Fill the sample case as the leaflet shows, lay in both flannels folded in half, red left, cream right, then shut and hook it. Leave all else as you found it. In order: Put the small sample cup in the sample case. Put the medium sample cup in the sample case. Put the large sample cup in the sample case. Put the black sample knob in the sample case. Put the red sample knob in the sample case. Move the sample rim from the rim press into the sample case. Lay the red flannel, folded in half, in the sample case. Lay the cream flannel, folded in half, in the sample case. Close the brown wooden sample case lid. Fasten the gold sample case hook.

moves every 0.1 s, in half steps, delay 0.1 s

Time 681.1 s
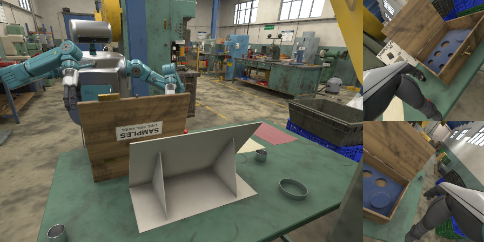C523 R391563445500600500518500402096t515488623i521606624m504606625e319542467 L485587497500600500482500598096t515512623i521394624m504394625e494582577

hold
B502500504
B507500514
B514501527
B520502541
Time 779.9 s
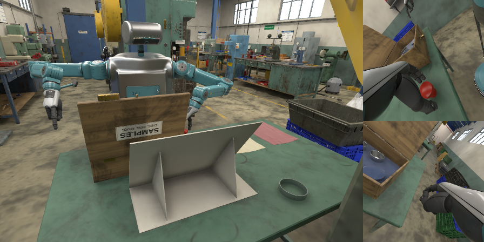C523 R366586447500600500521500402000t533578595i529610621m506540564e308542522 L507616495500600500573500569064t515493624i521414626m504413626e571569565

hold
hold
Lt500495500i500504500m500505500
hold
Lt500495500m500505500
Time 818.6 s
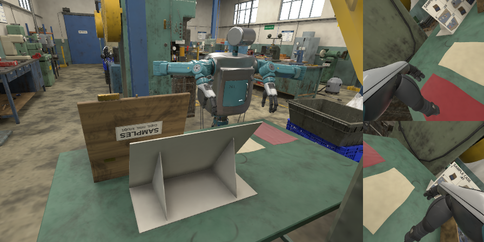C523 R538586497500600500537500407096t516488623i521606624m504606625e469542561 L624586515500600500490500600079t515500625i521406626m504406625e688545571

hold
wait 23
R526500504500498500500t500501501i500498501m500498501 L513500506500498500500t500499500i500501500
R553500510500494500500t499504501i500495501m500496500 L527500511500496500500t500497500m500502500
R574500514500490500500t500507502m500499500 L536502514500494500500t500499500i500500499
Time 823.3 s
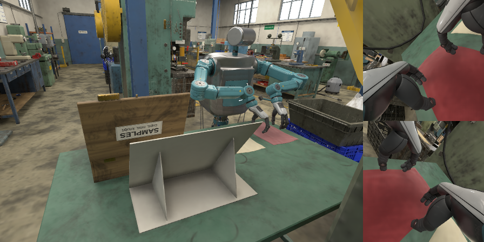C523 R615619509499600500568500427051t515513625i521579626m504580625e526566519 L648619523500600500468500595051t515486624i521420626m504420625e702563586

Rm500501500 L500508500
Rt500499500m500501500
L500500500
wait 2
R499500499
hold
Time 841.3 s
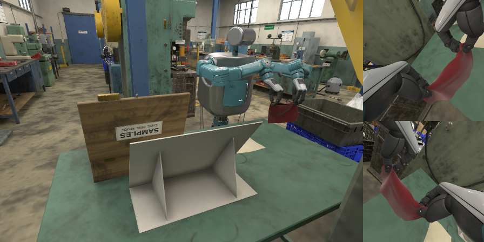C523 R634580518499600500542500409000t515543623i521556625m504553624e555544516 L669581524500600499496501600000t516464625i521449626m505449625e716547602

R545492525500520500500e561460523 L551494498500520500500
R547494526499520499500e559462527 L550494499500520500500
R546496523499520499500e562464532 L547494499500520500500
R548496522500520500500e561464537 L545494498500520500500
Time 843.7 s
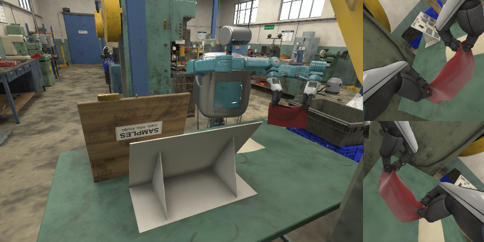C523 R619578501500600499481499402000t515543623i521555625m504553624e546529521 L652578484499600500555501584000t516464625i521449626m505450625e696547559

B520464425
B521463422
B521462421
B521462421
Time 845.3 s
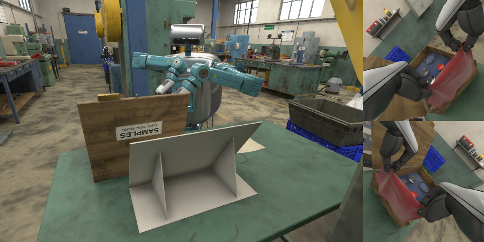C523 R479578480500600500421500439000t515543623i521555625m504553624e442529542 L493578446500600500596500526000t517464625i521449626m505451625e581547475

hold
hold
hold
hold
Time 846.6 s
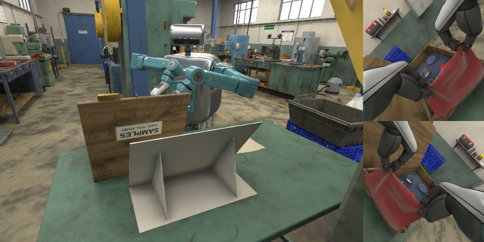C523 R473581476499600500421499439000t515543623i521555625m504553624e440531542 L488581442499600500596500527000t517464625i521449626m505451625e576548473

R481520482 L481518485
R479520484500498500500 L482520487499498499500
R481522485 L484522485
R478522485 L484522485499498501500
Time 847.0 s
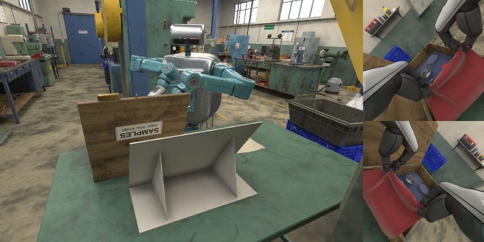C523 R469585473499600500422500438000t515543623i521555625m504553624e439534542 L484585439500600500596500528000t517464625i521449626m505451625e571550473

R481522485499498499500e493526499 L484522485
R482522487e492528500 L484524485500498500500
R481524488 L482526487
R481526488 L484526488
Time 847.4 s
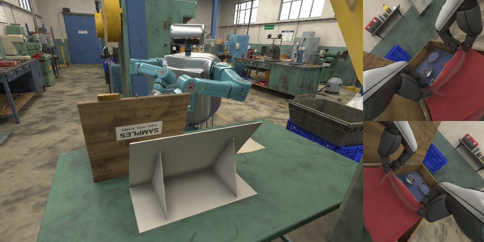C523 R465590470500600500422500437000t515543623i521555625m504553624e437539542 L480590436500600500596500529000t517464625i521449626m505451625e566552472

R482526487 L484526488
R484526488e499524499 L483526489
R483526489e497532500 L483526492
R481528491 L483526492
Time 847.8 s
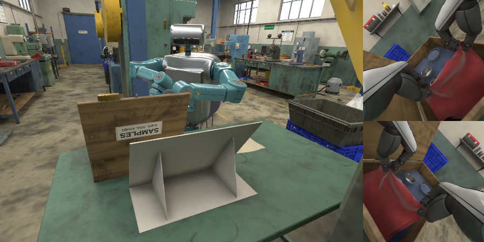C523 R461596467500600500423500437000t515543623i521555625m504553624e436545542 L476596433500600500596500529000t517464625i521449626m505451625e561555473

R481526491 L481524491
R483526492 L481524491
R483526492 L480526490
R481526491 L480526490
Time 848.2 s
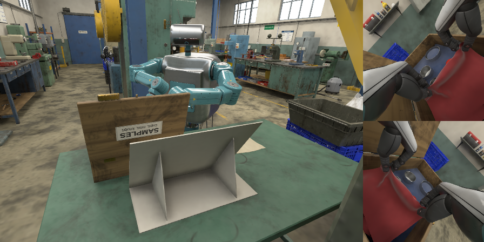C523 R457601465500600500422500437000t515543623i521555625m504553624e436548542 L473601431500600500596500529000t517464625i521449626m505451625e557556473

R477524490 L480524490
R480520490 L480518490
R481514491 L480514492
R484508491 L483508492
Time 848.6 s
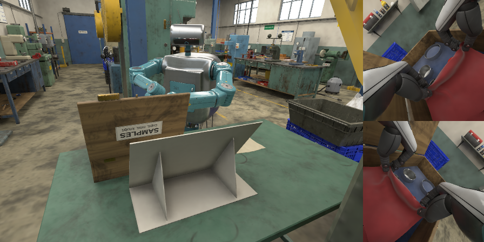C523 R452607463500600500422500437000t515543623i521555625m504553624e436551543 L468606429500600500596500529000t517464625i521449626m505451625e549558474

R487506494 L487504494
L493502496
hold
R500500500
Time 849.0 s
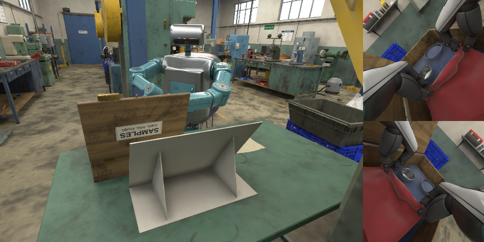C523 R450608462500600500422500437000t515543623i521555625m504553624e436551543 L465607428500600500596500529000t517464625i521449626m505451625e546558475

hold
hold
R501500501501498501500 L501500501500498500500
R503500503 L506500505
R506500503500498500500 L510502507500498500500
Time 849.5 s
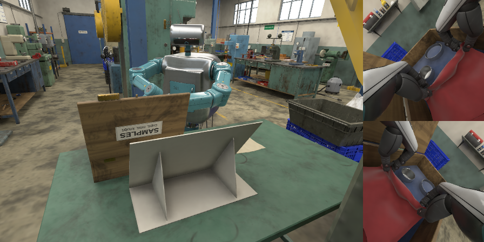C523 R450608462499600500423500436000t515543623i521555625m504553624e436551543 L466607428500600500595500530000t517464625i521449626m505451625e546558475

R504500504500498500500 L510502507500498500500
R504500504501498499500 L507502507500498500500
R504500504501498499500 L509504505500498500500
R504500504500498500500 L509504505500498500500
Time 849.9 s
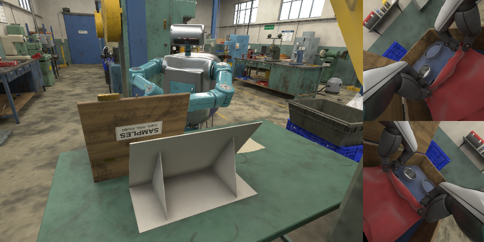C523 R451608463500600501424500435000t515543623i521555625m504553624e435551543 L468608430500600499595501531000t517464625i521449626m505451625e551559474

R504500504 L506502505
hold
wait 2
Rt502515494i499489496m500498499 Lt501476490i498515493m500503497
Rt501501499i500500499m500506501 Lt499491496i500499500m499493500
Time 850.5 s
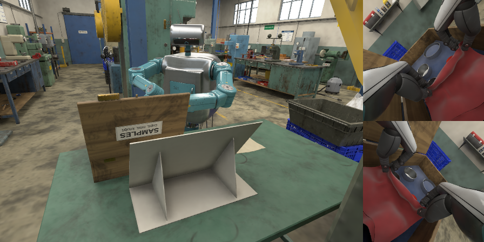C523 R452608463500600500424500435000t515543623i521555625m504553624e435551543 L469608430500600500595500532000t517464625i521449626m505451625e552559474

Rt500484501i500512500m500516501 Lt498508499i499485501m499483501
Rt500479502i500516501m500517501 Lt497515499i498481500m500485500
Rt500478502i500517501m500514501 Lt498519500i498479498m500482500
Rt500488501i500509501 Lt499512500i499488498m500490500
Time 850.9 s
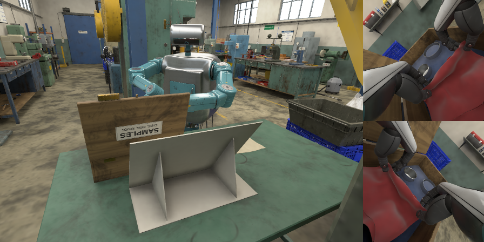C523 R452608463500600500424500435024t515528624i521567625m504568625e435551543 L469608430500600500595500532021t515472624i522435626m504436625e552559474

Rt500496500i500503500m500502500 Lt500504500i499495499
hold
Ri500499500
hold
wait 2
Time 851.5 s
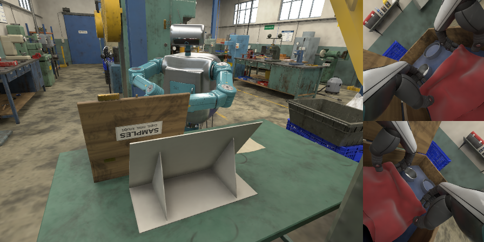C523 R452608463500600500424500435036t515521624i521572626m504572625e435551543 L468608431500600500595500532037t515479624i521427625m504428625e552559474

R499484499 L497484500e500484497
R497466497t500499500i500501500m500501500 L496464499500498500500
R496450499500498500500 L494448500
R496444502t500498500i500502500m500503500 L496442504t500502500i500498500m500498500
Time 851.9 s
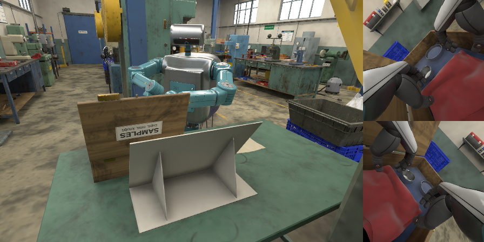C523 R452602463500600500425500434037t515521624i521573626m504573625e434548543 L468602430500600500594500533037t515479624i521427625m504428625e552556473

R495440506500496500500t500498500 L495438509500496500500
R495440514500492500500t500498500i500502500e476462508 L498442517501492499500t500503500i500497500m500496500
R497446527501488501500t500498500i500502500m500502500 L506450529501490499500
R500458535501486501500t500498500i500502500 L517458540500486500500t500503500i500497500m500497500
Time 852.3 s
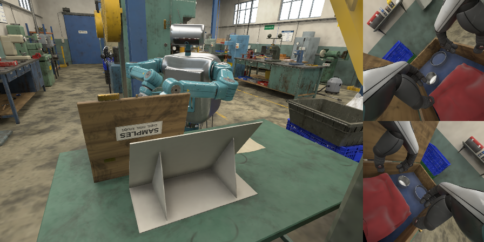C523 R451590465499600500427500431041t515519624i521575626m504575625e431543544 L467591433500600500593500536041t515481624i521425625m504425625e552551473

R503474541501484499500t500497500i500502500m500502500 L525474550501482501500
R502484542501482499500t500498500 L525484555501482501500
R502492542500480500500 L524492557500482500500
R502498542500478500500t500499500i500501500 L524496557501480499500
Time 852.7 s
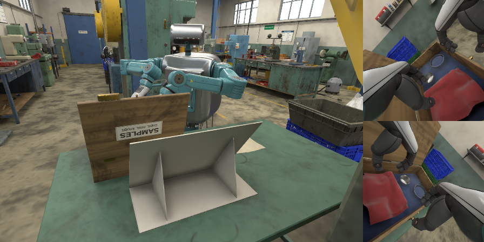C523 R451585474499600500437500423045t515517624i521577626m504577625e422539549 L472586444499600500588501548046t515483624i521423625m504423625e562549472

R503500544501478499500 L524498557501478499500e527490500
R502500542501480499500 L523498558501480499500
R503498541501480499500e467494527 L523498558501480501500
R505498539503480500500m500501500 L521498557501480501500t500501500m500499500
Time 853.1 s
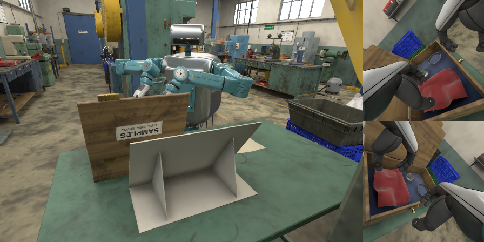C523 R452585484500600500451500413046t515516624i521577626m504577625e411540557 L478585458499600499578501562046t515484624i521423625m504422625e570547472

R506498541501480501500 L523500558501480499500
R505500539500482500500 L520500559501482499500
R503500535501484499500 L517500553501484499500
R503500530501486499500 L515500546501486499500
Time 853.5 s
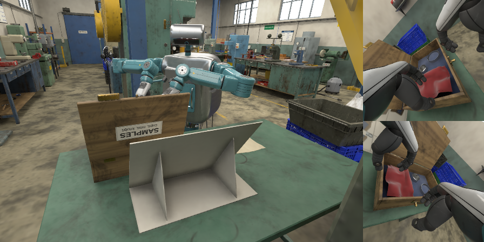C523 R453585492499600500462500407047t515516624i521577626m504578625e407539561 L482585469499600500570501571047t515484624i521423625m504422625e571547472

R501500523500488500500 L512502538501488499500
R501500517500490500500 L508502529500490500500
L505502515
R500500503 L503500506
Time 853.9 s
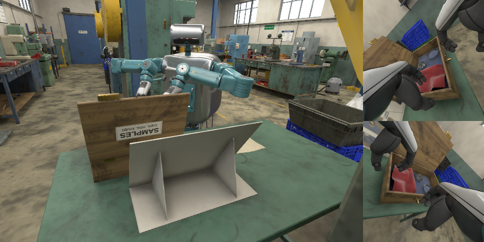C523 R453584496499600500470500404047t515516624i521577626m504578625e403540565 L484585476499600499564501577047t515484624i521423625m504422625e570548472

hold
hold
hold
B500500505
B500500514
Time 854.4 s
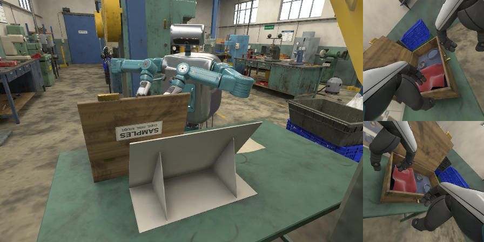C523 R453584496499600500470500405047t515516624i521577626m504578625e403540565 L485585476500600500564501577047t515484624i521423625m504422625e570548472

B499500525
B499499535
B499499544
B499499552
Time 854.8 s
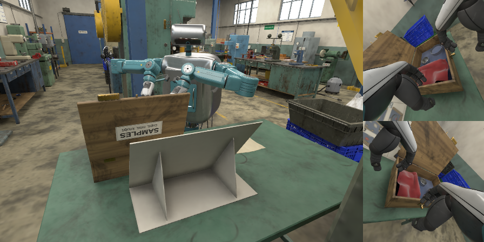C523 R462584491499600500479500402047t515516624i521577626m504578625e407540553 L495585474500600500557501582047t515484624i521423625m504422625e583548479

B499499559
B498498565
B498498570
B498498574
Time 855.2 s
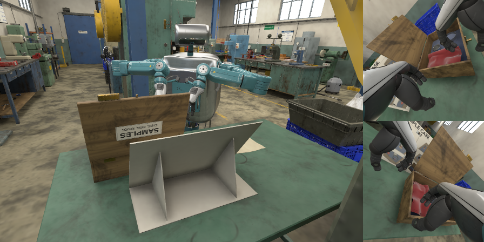C523 R483584482499600500497500400047t515516624i521577626m504578625e417540533 L518585472500600500541501591047t515484624i521423625m504422625e604548494

B499498577
B499498578
B498498578
B498499577
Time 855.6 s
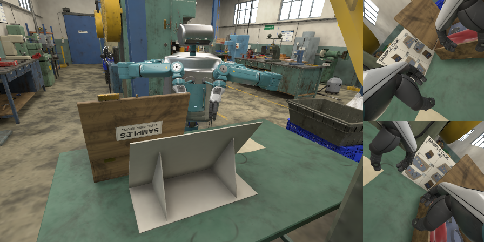C523 R510584477499600500521500402047t515516624i521577626m504578625e435540510 L547585475500600500518501598047t515484624i521423625m504422625e626548518

B499499574
B499498570
B498498565
B498499559
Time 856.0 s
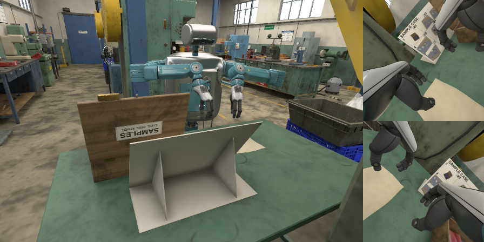C523 R537585479499600500542500409047t515516624i521577626m504578625e455540495 L573585485500600499495500600047t515484624i521423625m504422625e640548543

B499499551
B500499543
B500499534
B499499524
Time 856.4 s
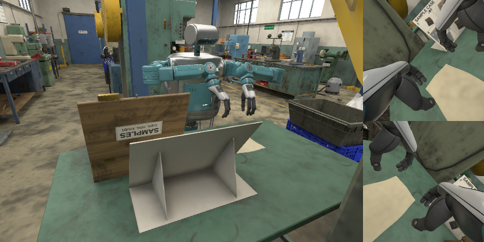C523 R553584483499600500554500416047t515516624i521577626m504578625e467540488 L588585494500600499482501598047t515484624i521423625m504422625e645548557

B499500514
hold
R500500500
hold
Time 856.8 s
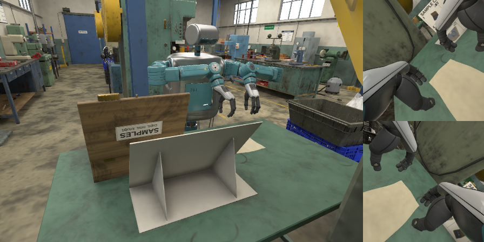C523 R558584485499600500559500419047t515516624i521577626m504578625e473540486 L593585498500600499477501597047t515484624i521423625m504422625e647548564

hold
L500500500
hold
hold
R500520500t500499500i500501500 L500520500i500499500
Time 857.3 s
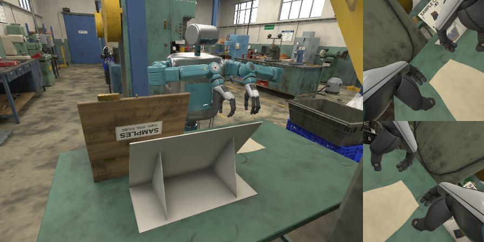C523 R558584485499600500558500419047t515516624i521577626m504578625e472540486 L593585498500600499477500597047t515484624i521423625m504422625e647548563

R500542500 L503540500
R503556500 L503556500
R501562501m500501500 L500562500t501501500
R501568501 L500566500
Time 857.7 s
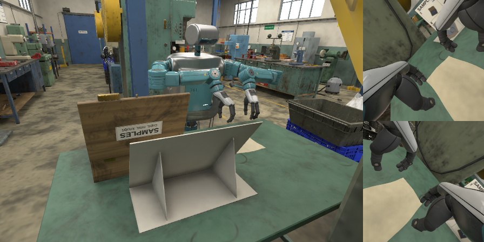C523 R558595485499600500558500419048t515515624i521578626m504578625e473546486 L593596498500600500477500597048t515484624i521422625m504422625e647553565

R500570500e500536503 L500568500
R500570500e500534503 L500568503
R499568501499502499500t500499500i500501500e502536504 L500566503500502500500i500499500m500499500
R499562501e500534506 L499560501
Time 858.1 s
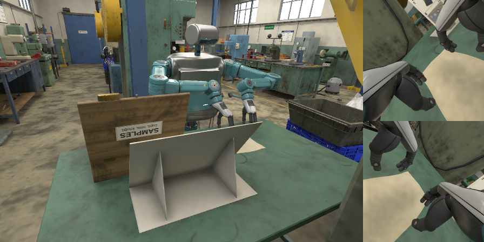C523 R558610485499600499558500419048t515515624i521578626m504579625e473554487 L593610498500600500477500597048t515485624i521422625m504421625e646560566

R500552500 L500554500
R500542500 L499542501
R499534501 L497532500
R500518500 L497518500
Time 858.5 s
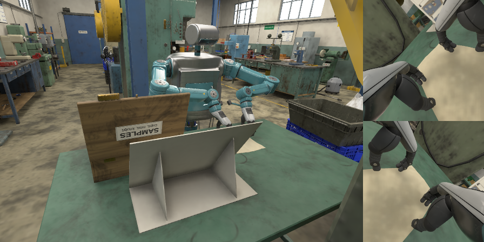C523 R558619485500600499558499418049t515515624i521579626m504579625e473560488 L593619498500600500478500598049t515485624i521421625m504421625e645565567

R500506500
hold
hold
R500502500 L501502499
R500506500 L501506499
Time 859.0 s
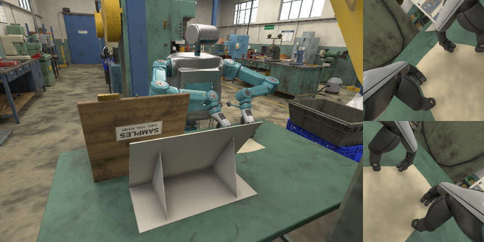C523 R558620485500600499558499418049t515515624i521579626m504579625e473560488 L592620498500600500478500598049t515485624i521421625m504421625e645566567

R500510500 L500510500
R500510500 L500510500
R500508500 L500508500
Rt501500500 L501506501
